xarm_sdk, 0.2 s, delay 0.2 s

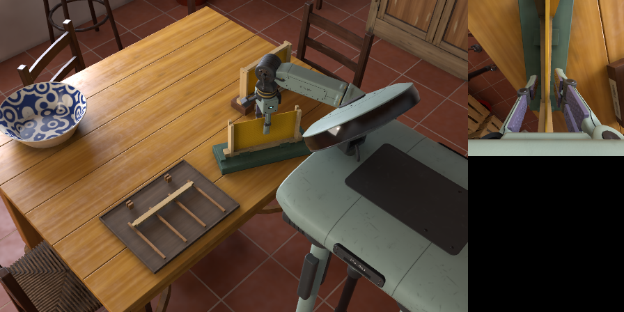R 610 -254 133, 0 0 -100, 88 -47 0, 30. Camera -221 766 1406, 47 -49 -74, -72 -70 1
arm.set_servo_cartesian([610.1, -254.0, 133.3, 179.8, 0.1, 62.2])
arm.set_gripper_position(210)

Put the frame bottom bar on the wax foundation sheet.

arm.set_servo_cartesian([610.2, -253.9, 141.3, 179.8, 0.1, 62.2])
arm.set_gripper_position(255)
